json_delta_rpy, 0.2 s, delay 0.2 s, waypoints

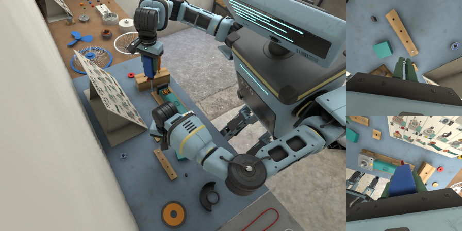R 469 -280 278, 0 0 -100, 64 -77 0, 42. L 512 1 101, 0 0 -100, 80 -60 0, 8. Base. Camera 662 385 861, -25 -54 -81, -92 39 3

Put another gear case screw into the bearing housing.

{"right": {"position": {"x": -0.4, "y": 0.1, "z": 0.9}, "rotation": {"roll": -0.2, "pitch": 0.3, "yaw": 0.0}, "grip": 0.29}, "left": {"position": {"x": -46.5, "y": -55.1, "z": 21.1}, "rotation": {"roll": 0.0, "pitch": 0.1, "yaw": 0.1}, "grip": 0.05}, "base": {"forward": 0.0, "left": -0.2, "turn_left": 0.0}}
